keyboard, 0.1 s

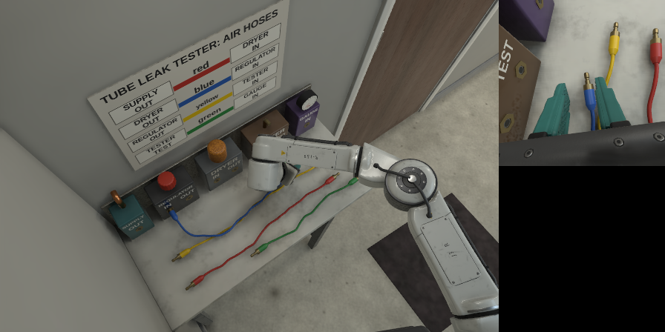R 116 987 495, 40 76 51, 79 0 -62, 34. Camera 1041, -1 90 45, 100 1 0

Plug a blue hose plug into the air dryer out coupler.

> f5 s1
